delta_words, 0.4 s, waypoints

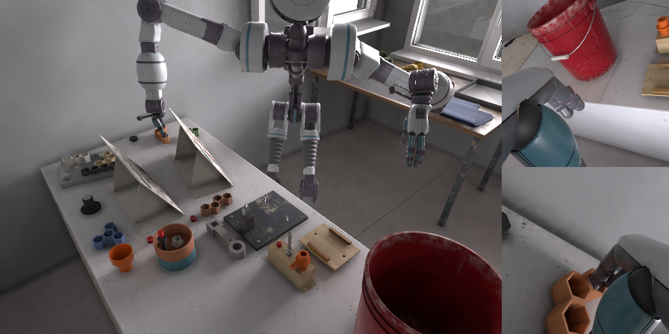R -520 990 1721, 18 98 8, -36 0 93, 47, tips 22 11 153, 22 103 154, 9 54 89. L 559 711 1063, 0 100 0, 16 0 99, 119, tips 21 14 152, 30 -130 154, 6 -130 154. Base. Camera 1028, -1 59 81, 100 2 0

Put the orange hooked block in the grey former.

R up 24 near 1 close 15t502531496i503470496m500500493 L right 0 B500500500
